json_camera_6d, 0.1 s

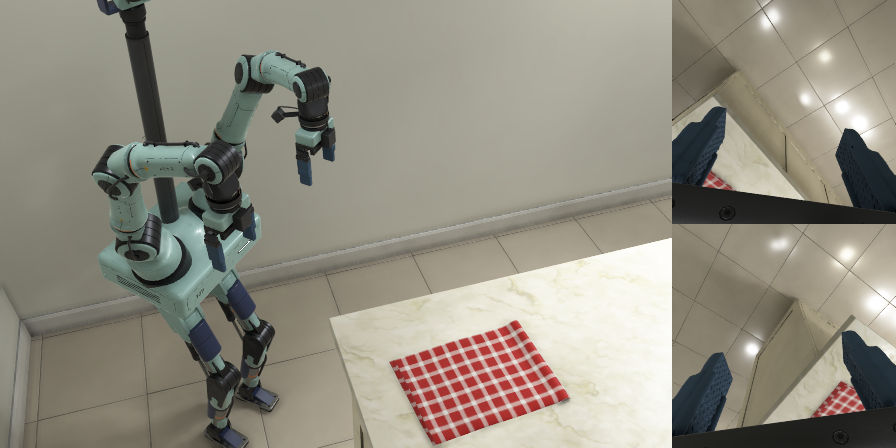R -209 52 1444, 4 74 67, 50 -60 63, 94. L -43 -134 1660, 4 74 67, 50 -60 63, 94. Camera 2235, -4 -74 -67
{"right": {"position": [-0.209, 0.052, 1.444], "rotation": [-0.864, -0.308, 0.399, 0.502, -0.596, 0.627], "gripper": 0.094}, "left": {"position": [-0.043, -0.134, 1.660], "rotation": [-0.866, -0.306, 0.396, 0.498, -0.599, 0.627], "gripper": 0.094}}

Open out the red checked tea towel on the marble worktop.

{"right": {"position": [-0.162, 0.081, 1.461], "rotation": [-0.861, -0.237, 0.449, 0.493, -0.603, 0.627], "gripper": 0.082}, "left": {"position": [-0.044, -0.135, 1.660], "rotation": [-0.866, -0.306, 0.396, 0.498, -0.599, 0.627], "gripper": 0.094}}
